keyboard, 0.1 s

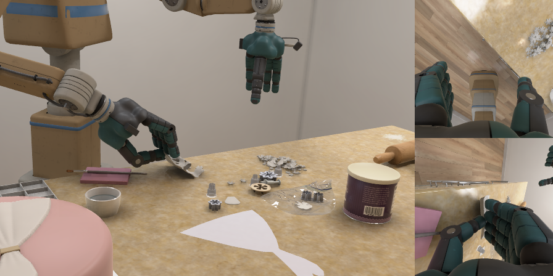R -96 395 1150, 66 62 42, 52 -79 33, 0, tips 0 -9 177, 43 13 182, 14 13 182, -14 13 182, -43 13 182. L 179 301 1502, 0 100 0, -21 0 -98, 156, tips 0 97 180, 43 -93 183, 14 -93 183, -14 -93 183, -43 -93 183. Camera 456, 2 30 95, 100 -6 0

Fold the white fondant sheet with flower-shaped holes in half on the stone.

R> a2 f4 k2 j3
